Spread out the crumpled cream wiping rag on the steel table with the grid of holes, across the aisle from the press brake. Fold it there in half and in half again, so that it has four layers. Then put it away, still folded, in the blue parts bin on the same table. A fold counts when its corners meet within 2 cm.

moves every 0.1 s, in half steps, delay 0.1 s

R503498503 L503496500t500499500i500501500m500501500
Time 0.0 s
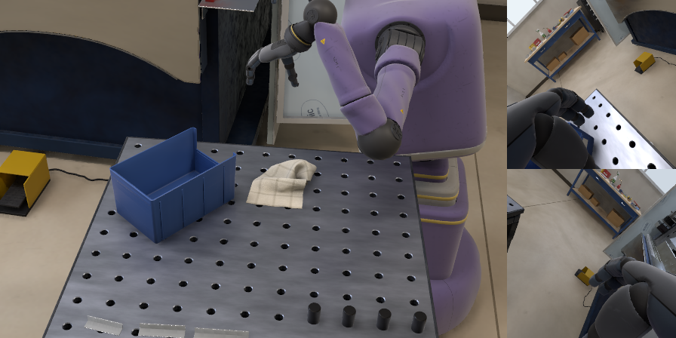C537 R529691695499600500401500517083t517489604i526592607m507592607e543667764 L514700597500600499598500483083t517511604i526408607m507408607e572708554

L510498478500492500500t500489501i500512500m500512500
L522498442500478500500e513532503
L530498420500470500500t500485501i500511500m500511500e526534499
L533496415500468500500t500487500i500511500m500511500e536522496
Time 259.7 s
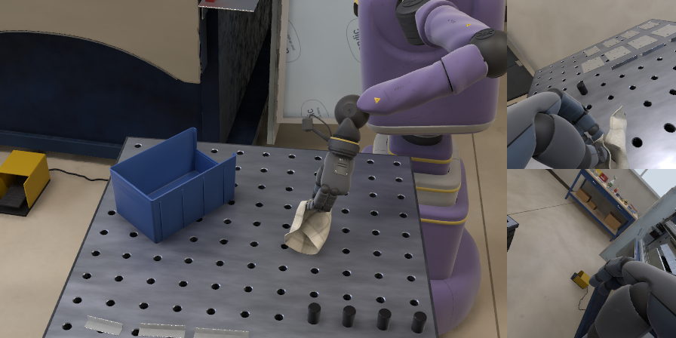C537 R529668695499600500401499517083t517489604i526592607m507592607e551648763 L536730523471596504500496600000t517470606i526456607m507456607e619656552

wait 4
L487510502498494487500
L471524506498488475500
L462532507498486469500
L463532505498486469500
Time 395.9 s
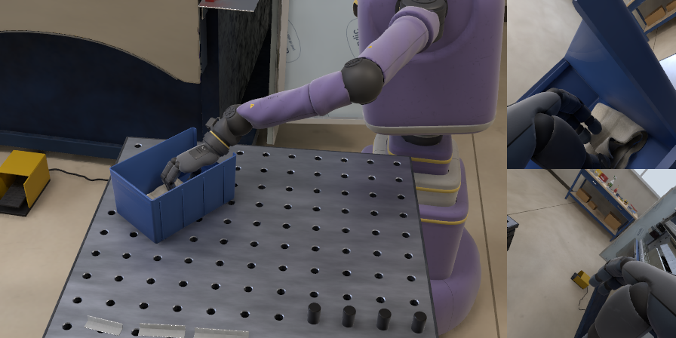C537 R529668695499600500402499517083t517489604i526592607m507592607e551648763 L462747558476596484580529552025t517480605i526440607m507440607e559678562

L499496502
hold
hold
L506496500
L508494499500498497500
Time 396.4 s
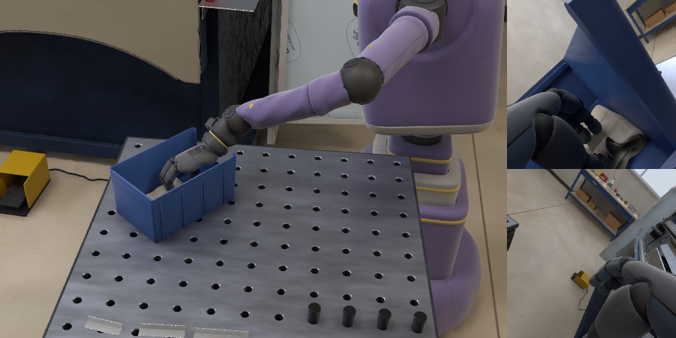C537 R529668695499600500402499517083t517489604i526592607m507592607e551648763 L462748558475596484580529552025t517480605i526440607m507440607e559678562

L510494498
L508494499
L510494498500498500500
L510492498
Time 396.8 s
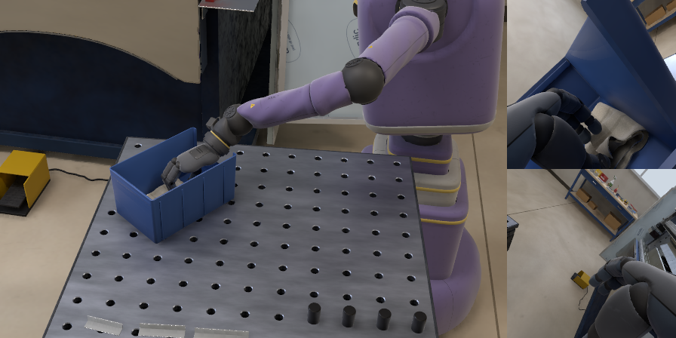C537 R529668695499600500402499517083t517489604i526592607m507592607e551648763 L463747557477596484580528553025t517480605i526440607m507440607e560678561

L510494498501496498500
L510494498501496498500
L511494496501494498500e496492502
L511494496503492497500
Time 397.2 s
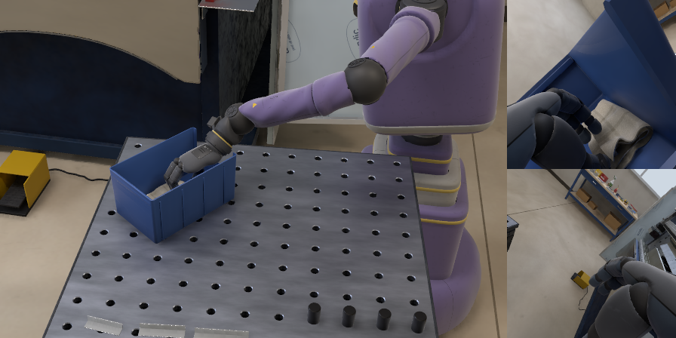C537 R529668695499600500401499517083t517489604i526592607m507592607e551648763 L465747557478596484579527555025t517480605i526440607m507440607e561678561

L511494496503492497500
L512494495503492497500
L512494495501490498500
L511494496501492498500
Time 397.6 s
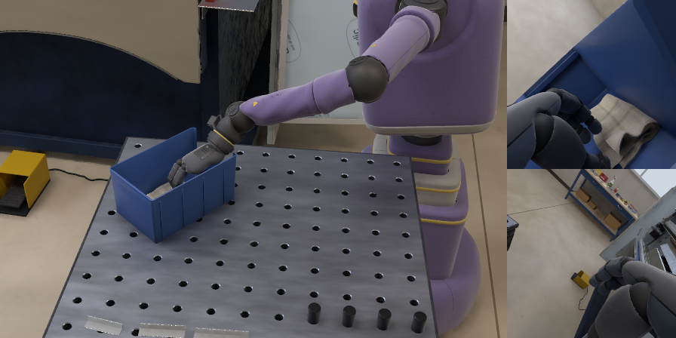C537 R529668695499600500402499517083t517489604i526592607m507592607e551648763 L467746555481597485576525560025t517480605i526440607m507440607e561676560

L507496498501496498500
hold
hold
hold
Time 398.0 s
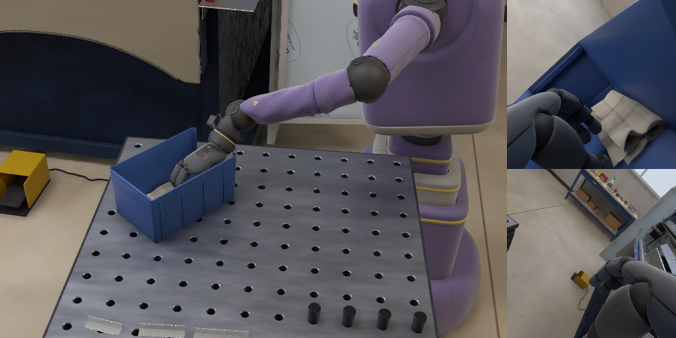C537 R529668695499600500401499517083t517489604i526592607m507592607e551648763 L468746554482597485574523563025t517480605i526440607m507440607e562676560

L502492510503502497500
L500490518505506494500
L496490523505508494500
L493490523503508497500
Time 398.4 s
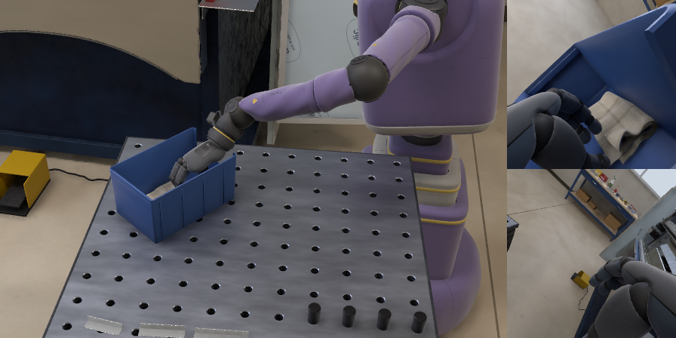C537 R529668695499600500401499517083t517489604i526592607m507592607e551648763 L468745557485598488576520562025t517480605i526440607m507440607e561676560

L491492522500508500500
L490496523499510502500
L490498520499510502500
L490500518499508502500
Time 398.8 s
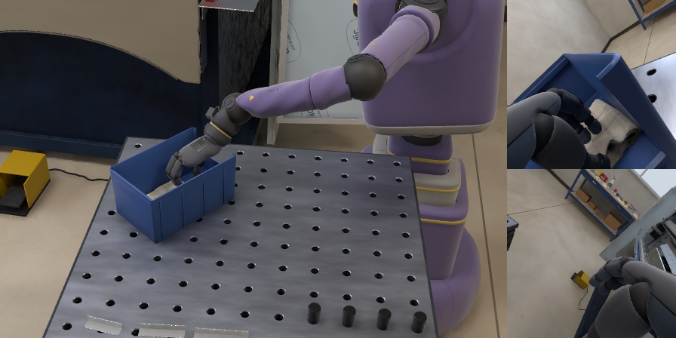C537 R529668695499600500402499517083t517489604i526592607m507592607e551648763 L465745561484598489580519556025t517480605i526440607m507440607e560676561

L492504512
L493508508500502500500
L496506505500504500500
L497504500
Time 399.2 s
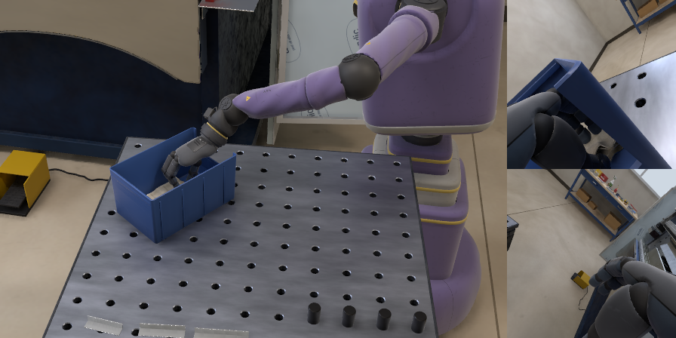C537 R529668695499600500402499517083t517489604i526592607m507592607e551648763 L463747564484598489582519554025t517480605i526440607m507440607e558676563

L497502497497500503500
L497498497
L497496497499500504500
L497494497499500504500
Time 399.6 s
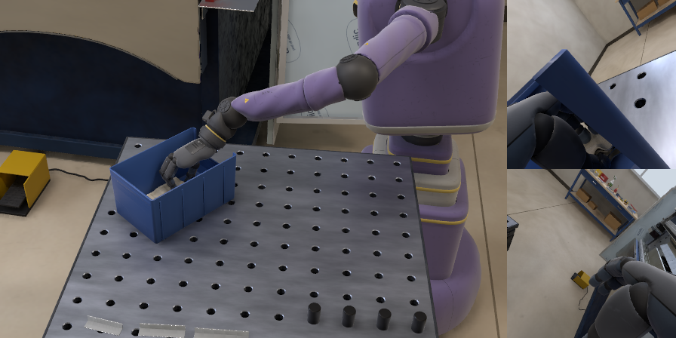C537 R529668695499600500402499517083t517489604i526592607m507592607e551648763 L462748563482598488582521553025t517480605i526440607m507440607e557677563

L498492496
L498490496499500502500
L500490497
L500490497499502502500
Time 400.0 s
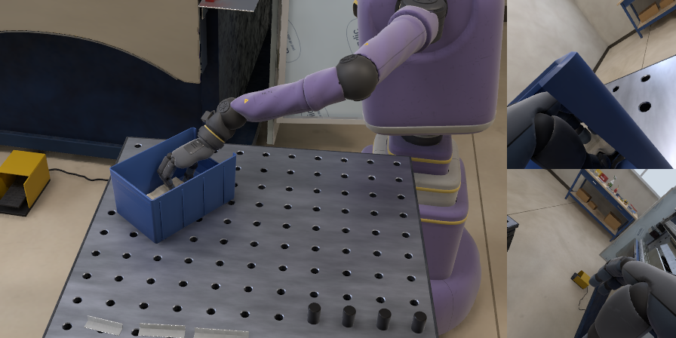C537 R529668695499600500401499517083t517489604i526592607m507592607e551648763 L461747562481597487582523553025t517480605i526440607m507440607e557677563

L500488497
L500488497
L497490497499500502500
L497490497
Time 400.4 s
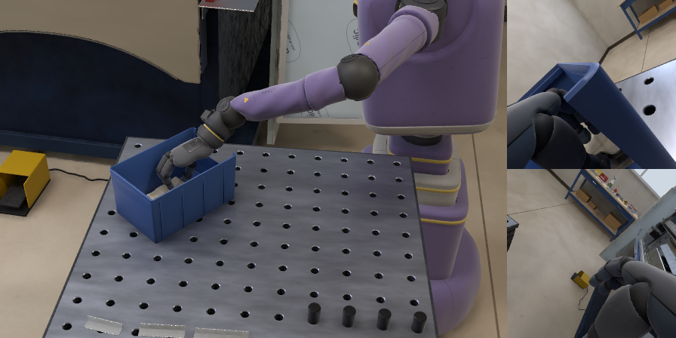C537 R529668695499600500402499517083t517489604i526592607m507592607e551648763 L460745561480597487582524552025t517480605i526440607m507440607e557677563

hold
hold
hold
L506496500500506500500
L508496497500510500500
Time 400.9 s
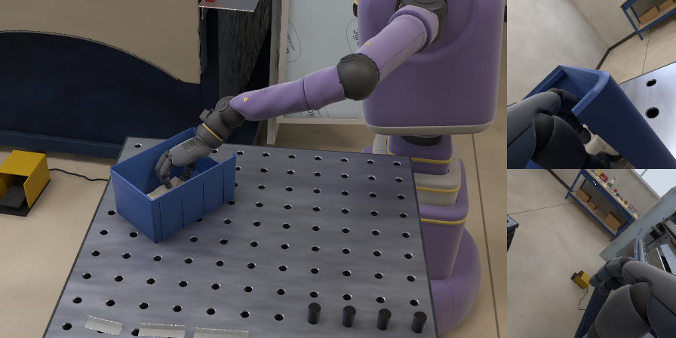C537 R529668695499600500402499517083t517489604i526592607m507592607e551648763 L459745560480597487582524552025t517480605i526440607m507440607e557677563

L508496494499512502500
L507496495499512502500
hold
hold
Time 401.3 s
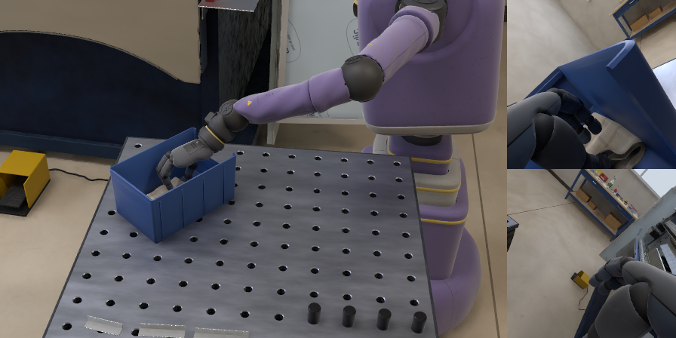C537 R529668695499600500402499517083t517489604i526592607m507592607e551648763 L460745559478597488586525544025t517480605i526440607m507440607e559677562

hold
L505498504501500498500
L505500507
L505500507
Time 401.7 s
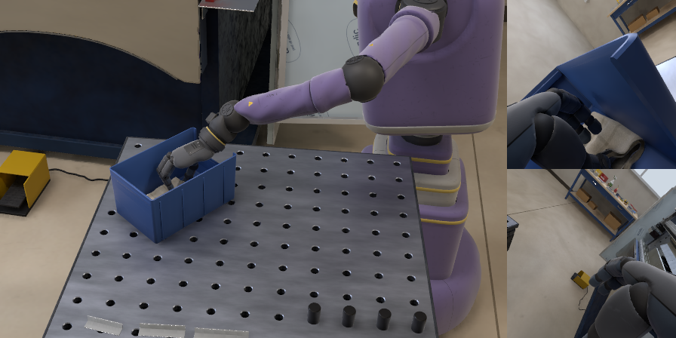C537 R529668695499600500402499517083t517489604i526592607m507592607e551648763 L461745559479597489587524544025t517480605i526440607m507440607e559677561

L506500508501500498500
L506502508
L505502507501500498500
L505502507
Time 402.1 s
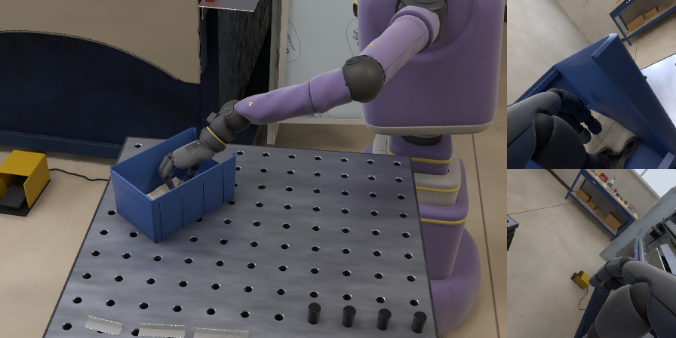C537 R529668695499600500402499517083t517489604i526592607m507592607e551648763 L461746561480597489587523544025t517480605i526440607m507440607e559677561

L505502507500500497500
L505502507
L503502505501500498500
L506502505501500498500
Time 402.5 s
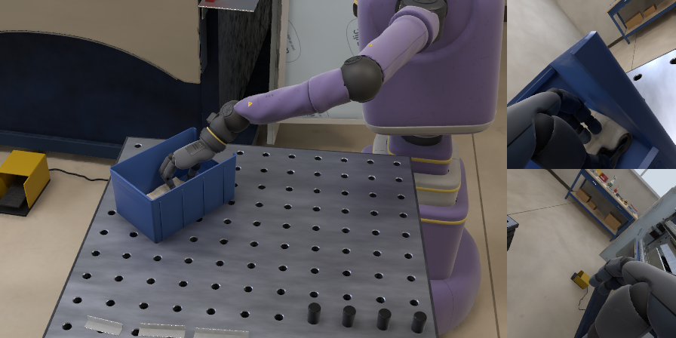C537 R529668695499600500402499517083t517489604i526592607m507592607e551648763 L462747562481598490587521544025t517480605i526440607m507440607e559677562

L506502505501500498500
hold
hold
L502496501
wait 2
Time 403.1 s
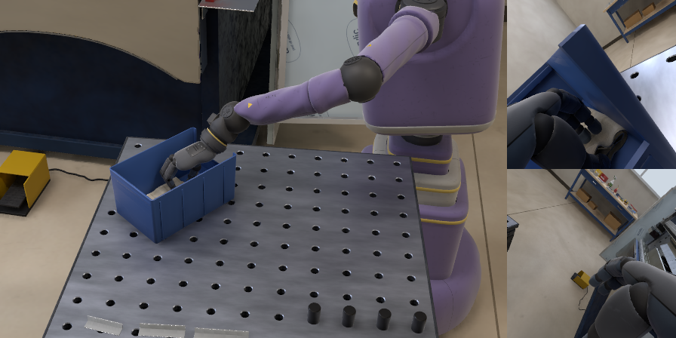C537 R529668695499600500402499517083t517489604i526592607m507592607e551648763 L462748562482598491587520545025t517480605i526440607m507440607e559677562

L500496500499500502500
L498496499497500503500
L497494497498500506500
L497494497498500506500
L498494496498500506500
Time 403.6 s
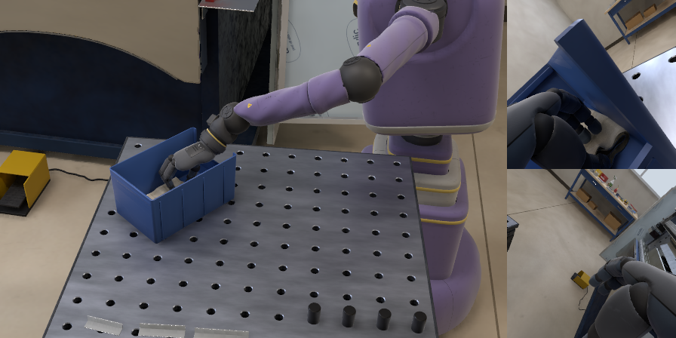C537 R529668695499600500402499517083t517489604i526592607m507592607e551648763 L462748562481598490587522544025t517480605i526440607m507440607e558678562

L497494497498500506500
L498492496
L498490499499500502500
L500488497497500503500
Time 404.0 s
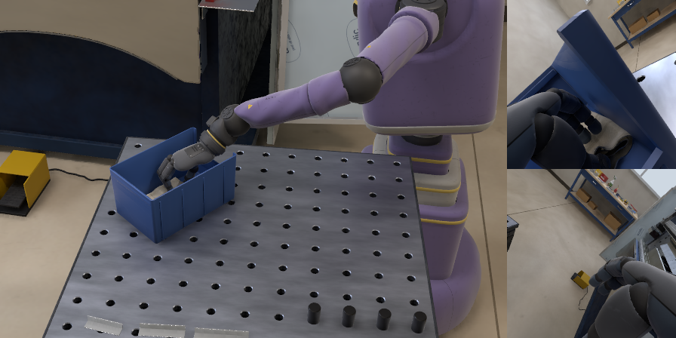C537 R529668695499600500402499517083t517489604i526592607m507592607e551648763 L460748561477597488586526544025t517480605i526440607m507440607e559678562

L500490497
L500492497499500502500
L498490499499500502500
L498488499499500504500e493494505
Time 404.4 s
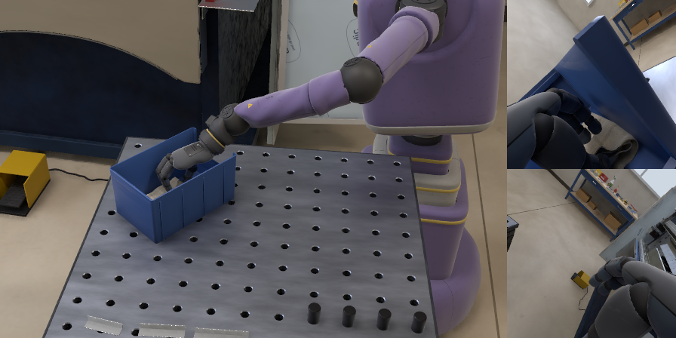C537 R529668695499600500402499517083t517489604i526592607m507592607e551648763 L460746560476596487586528543025t517480605i526440607m507440607e559678562

L500490497
L501492498
hold
hold
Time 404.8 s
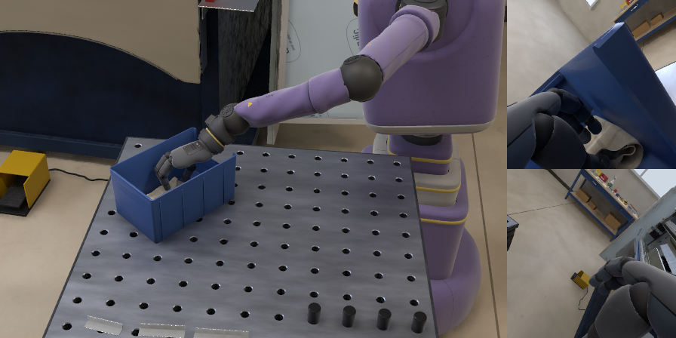C537 R529668695499600500402499517083t517489604i526592607m507592607e551648763 L459745559474596487585529543025t517480605i526440607m507440607e559677562

hold
L503492503
L504490501
L504490501
L504490501
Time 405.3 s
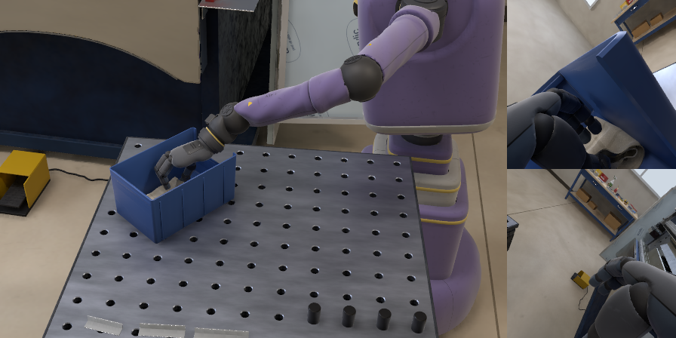C537 R529668695499600500402499517083t517489604i526592607m507592607e551648763 L459744559474596487585529543025t517480605i526440607m507440607e559677562

L504490501
L504490501
L504492501
hold
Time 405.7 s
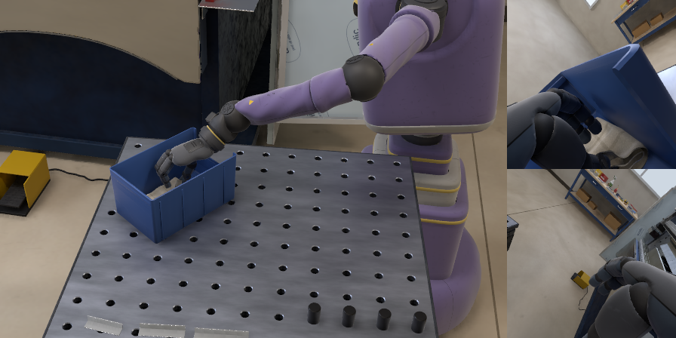C537 R529668695499600500402499517083t517489604i526592607m507592607e551648763 L459743559474596487585529543025t517480605i526440607m507440607e560676561

hold
hold
L505498504500500497500
L508500507502500494500
L508500509502500494500
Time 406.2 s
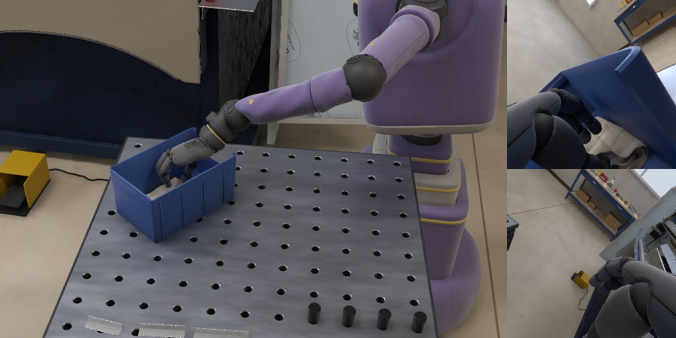C537 R529668695499600500402499517083t517489604i526592607m507592607e551648763 L460743559475596487586528544025t517480605i526440607m507440607e560676561

L508500509502500494500
L506502508504500495500
L506502505504500495500
L506504502501500496500
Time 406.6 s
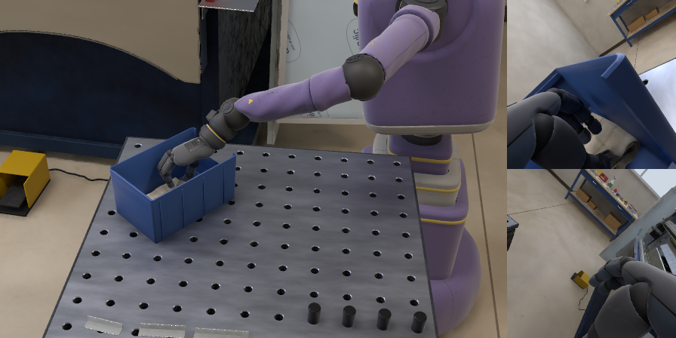C537 R529668695499600500402499517083t517489604i526592607m507592607e551648763 L461744561479597490587523544025t517480605i526440607m507440607e559676562

L505504504501500496500
L505504504501500496500
L505502504503500497500
L503502503503500497500
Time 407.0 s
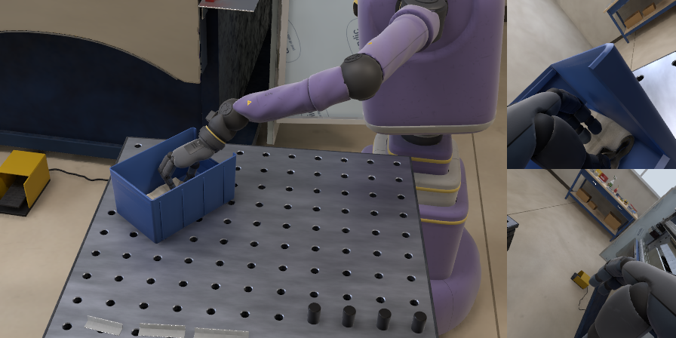C537 R529668695499600500402499517083t517489604i526592607m507592607e551648763 L462746561483598491587520544025t517480605i526440607m507440607e559676562

L502502501501500496500
L500500500501500496500
L498498499503500497500
hold
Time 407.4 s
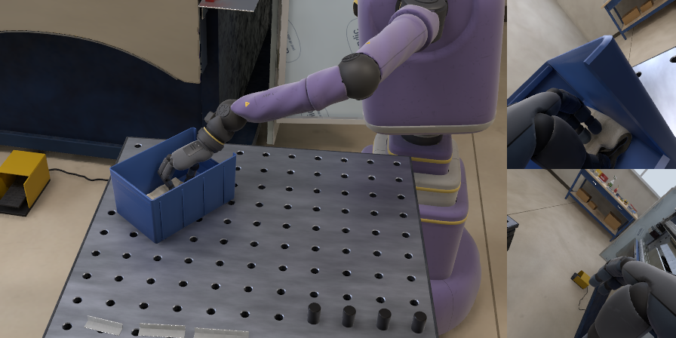C537 R529668695499600500402499517083t517489604i526592607m507592607e551648763 L461747561486599492588516545025t517480605i526440607m507440607e558676563

hold
L502496501
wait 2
Lt500495500i500506500m500506500
hold
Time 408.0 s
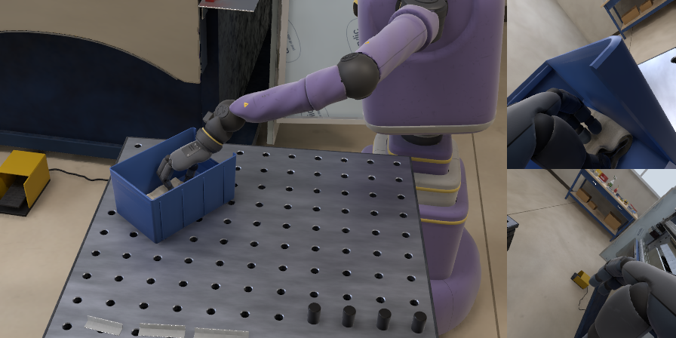C537 R529668695499600500402499517083t517489604i526592607m507592607e551648763 L461747561486599493588516545024t517480605i526440607m507440607e557676563

L506496502i500506500m500506500
Lt500496500i500506500m500506500
Lt500496500i500506500m500506500
L502496501t500496500i500506500m500506500
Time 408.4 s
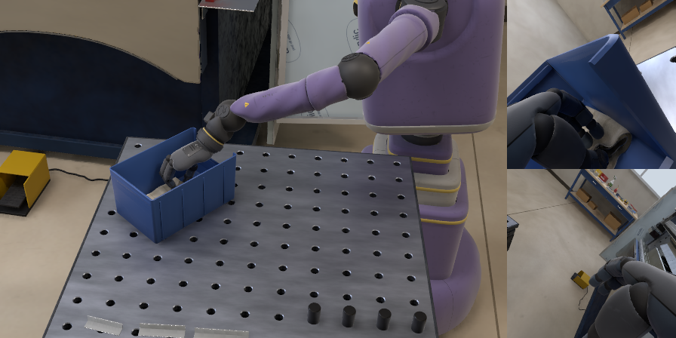C537 R529668695499600500402499517083t517489604i526592607m507592607e551648763 L461747561486599493588516545011t517474606i526448607m507448607e557676563

Lt500496500i500506500m500506500
Lt500496500i500506500m500506500
Lt500496500i500506500m500506500
L503496503t500495500i500506500m500506500
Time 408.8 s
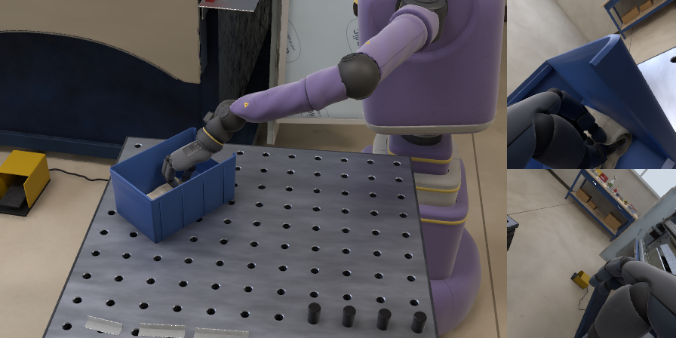C537 R529668695499600500402499517083t517489604i526592607m507592607e551648763 L461747561486599493588516545000t517470606i526455607m507455607e557676563

L505496504t500494500
Lt500495500i500503499m500502499
Lt500492498i500506497m500504498
Lt501491497m500505497
hold
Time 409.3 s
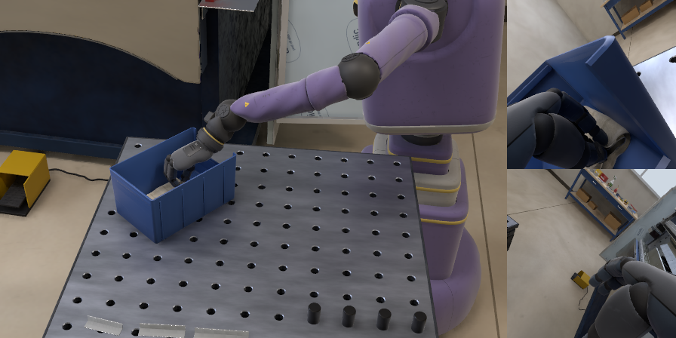C537 R529668695499600500402499517083t517489604i526592607m507592607e551648763 L462747561486599493588516545000t517469607i526457608m507457608e557676563

hold
L503492500
L503486500
L503484500
L503484500
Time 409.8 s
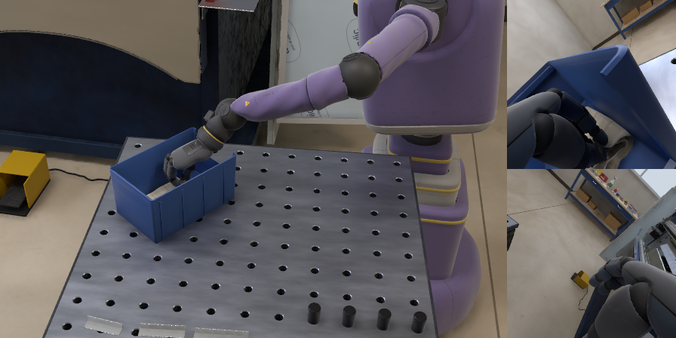C537 R529668695499600500402499517083t517489604i526592607m507592607e551648763 L462746561486599493588516545000t517470607i526457608m507457608e558676563

L503484500
L503484500
L501486498
L501486498
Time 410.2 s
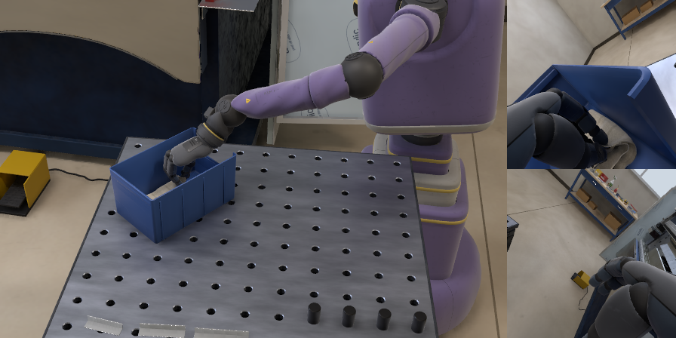C537 R529668695499600500402499517083t517489604i526592607m507592607e551648763 L462743560486599493588516545000t517470607i526457608m507457608e559675562

L503490500
hold
hold
L504498501
L507502501
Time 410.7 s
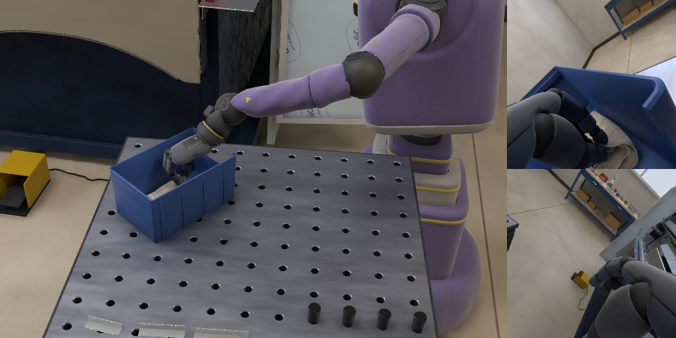C537 R529668695499600500402499517083t517489604i526592607m507592607e551648763 L462742560486599493588516545000t517470607i526457608m507457608e559675562

L510504501
L508504499
L507502501
L507502501
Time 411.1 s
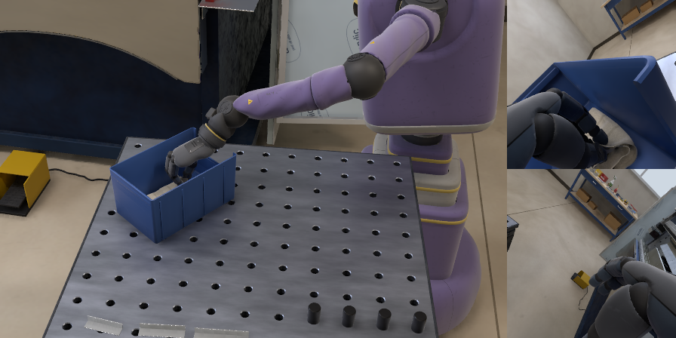C537 R529668695499600500402499517083t517489604i526592607m507592607e551648763 L463744560486599493588516545000t517470607i526457608m507457608e560675561

L508502499
L507502501
L504500501
hold
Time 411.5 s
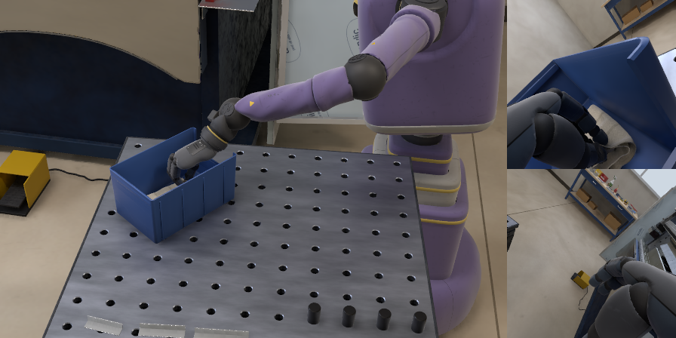C537 R529668695499600500402499517083t517489604i526592607m507592607e551648763 L464745560486599493588516545000t517470607i526457608m507457608e560675561

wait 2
L503496500t501493497i500504497m500503498
L501496498t500499499i500495499m500495499
L500496497t500507499i500486499m500486499
Lt500510499i500484499m500488499
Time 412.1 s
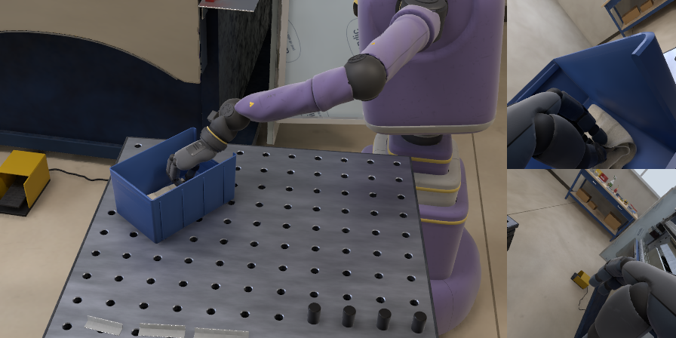C537 R529668695499600500402499517083t517489604i526592607m507592607e551648763 L464745559486599493588516545000t517469606i526455607m507455607e560675561

Lt500510500m500488500
L502496501
Lt500502500i500497500m500497500
hold
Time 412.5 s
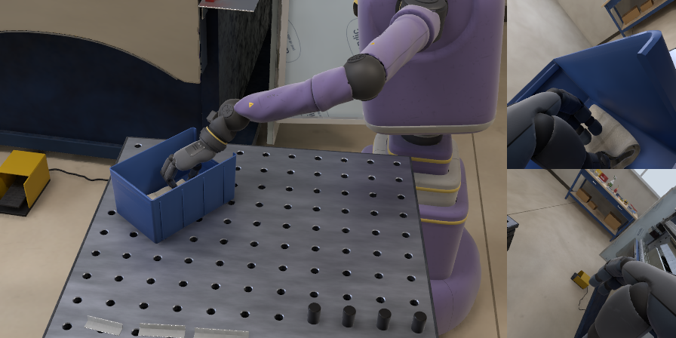C537 R529668695499600500402499517083t517489604i526592607m507592607e551648763 L463745559486599493588516545023t517479606i526441607m507441607e560675561

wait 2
L506496502
L510498504500498500500
L512498505500496500500
L512498505501494498500
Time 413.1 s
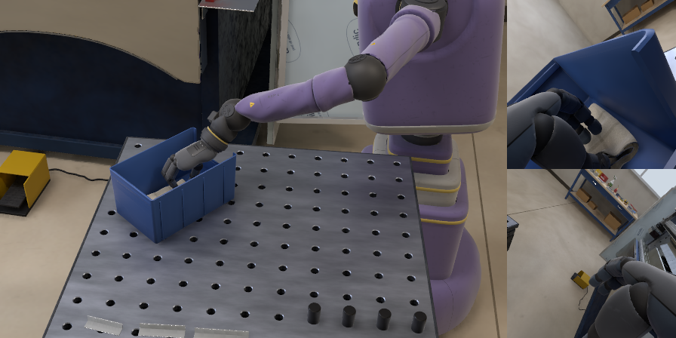C537 R529668695499600500402499517083t517489604i526592607m507592607e551648763 L464746559486599493588516546023t517479605i526440606m507440606e560675561

L510498504
L510496504498496499500
L511494502498494499500
L509490502500492500500
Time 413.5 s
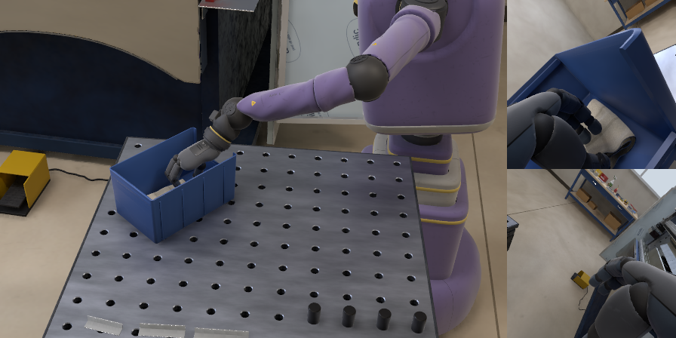C537 R529668695499600500402499517083t517489604i526592607m507592607e551648763 L466746560487599492586515549023t517479605i526440606m507440606e561675560

L507486501500490500500
L507482498499490502500
L505480494496488505500
L505478491495484509500
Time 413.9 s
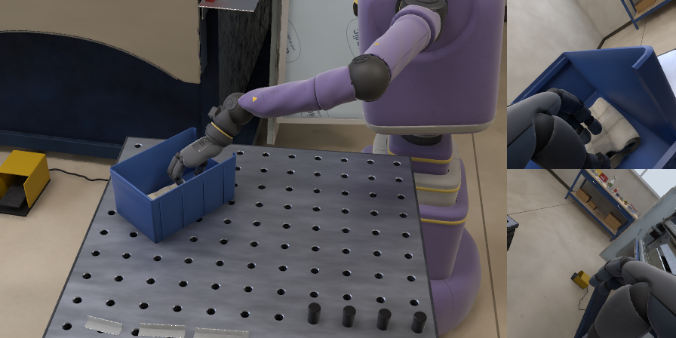C537 R529668695499600500402499517083t517489604i526592607m507592607e551648763 L467743559487599491582516555023t517479605i526440606m507440606e562675560

L500480484491482513500
L499486477485484517500
L494490473480484520500e488502508
L491492474479486521500
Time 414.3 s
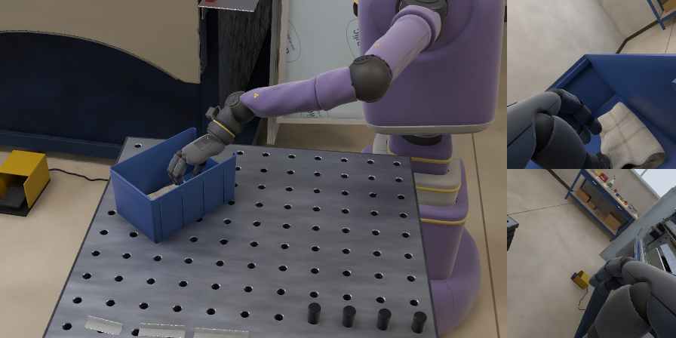C537 R529668695499600500402499517083t517489604i526592607m507592607e551648763 L466740554478596480572529563023t517479605i526440606m507440606e562675560

L493492483487492515500
hold
L504496501499500502500
hold
